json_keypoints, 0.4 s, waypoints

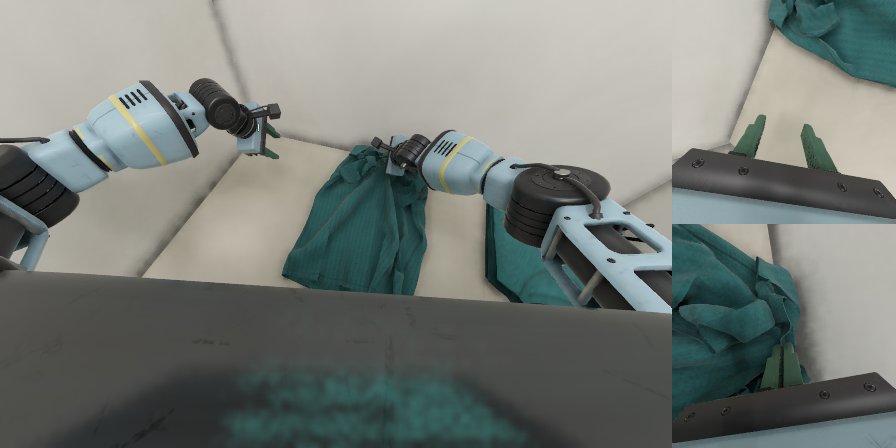R 755 -126 840, 70 19 -69, 72 -12 69, 3. L 656 214 952, 49 -26 -83, -86 0 -50, 50. Base. Camera 142 5 1372, 53 4 -85, 7 -100 0
{"right": {"points": [671.8, -148.5, 923.1, 747.3, -124.2, 832.3, 763.5, -127.0, 847.9]}, "left": {"points": [597.8, 245.1, 1051.6, 626.0, 213.5, 934.0, 686.4, 213.8, 969.1]}, "base": [0.0, 0.0, 0.000]}

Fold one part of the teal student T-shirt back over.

{"right": {"points": [675.4, -150.3, 916.5, 752.2, -126.1, 827.0, 766.7, -128.6, 841.1]}, "left": {"points": [597.9, 245.1, 1051.4, 626.0, 213.4, 933.8, 686.4, 213.7, 969.0]}, "base": [-0.1, 0.1, 0.000]}
